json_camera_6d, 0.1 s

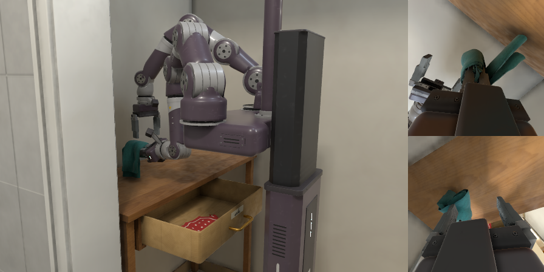R -236 -10 1363, 1 98 19, 71 -14 69, 93. L -244 55 1304, -72 3 70, -57 54 -62, 12. Base. Camera 1203, 0 -98 -18
{"right": {"position": [-0.236, -0.010, 1.363], "rotation": [-0.708, -0.126, 0.695, 0.707, -0.136, 0.694], "gripper": 0.093}, "left": {"position": [-0.244, 0.055, 1.304], "rotation": [0.397, 0.840, 0.370, -0.572, 0.542, -0.616], "gripper": 0.012}, "base": [0.000, 0.000, 0.000]}

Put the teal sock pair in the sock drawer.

{"right": {"position": [-0.254, -0.003, 1.336], "rotation": [-0.720, -0.122, 0.683, 0.693, -0.140, 0.707], "gripper": 0.093}, "left": {"position": [-0.242, 0.056, 1.308], "rotation": [0.229, 0.951, 0.207, -0.658, 0.308, -0.688], "gripper": 0.007}, "base": [0.000, 0.000, 0.000]}
